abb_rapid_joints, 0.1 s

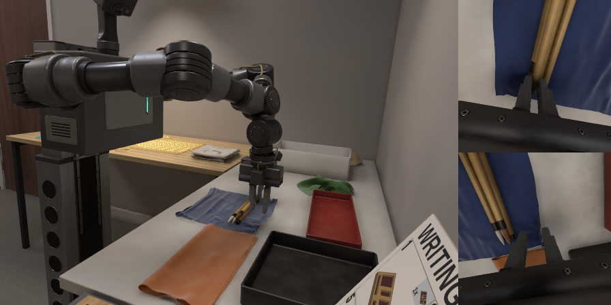R joints 98 -5 -111 71 -72 15 76, 561 -1 837, 0 0 -100, 100 0 0, 25. L joints 100 22 -116 104 -65 4 81, 504 169 809, 0 -2 -100, -100 0 0, 11. Torso joints 654. Base. Camera 769 -762 1161, -36 91 -22, 92 38 5
T_ROB_R: MoveAbsJ [98.2,-4.7,-110.9,70.6,-71.9,14.9,76.3], vmax, fine, tool0;
T_ROB_R: g_MoveTo 25.3;
T_ROB_L: MoveAbsJ [99.8,22.1,-116.5,104.0,-64.8,3.7,80.7], vmax, fine, tool0;
T_ROB_L: g_MoveTo 11.2;
Set_torso [654.2];
Set_base [0.0,0.0,0.0];

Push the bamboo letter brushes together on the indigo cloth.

T_ROB_R: MoveAbsJ [98.0,-4.5,-110.9,70.8,-71.8,14.7,76.4], vmax, fine, tool0;
T_ROB_L: MoveAbsJ [99.8,22.1,-116.5,104.0,-64.7,3.7,80.6], vmax, fine, tool0;
T_ROB_L: g_MoveTo 8.1;
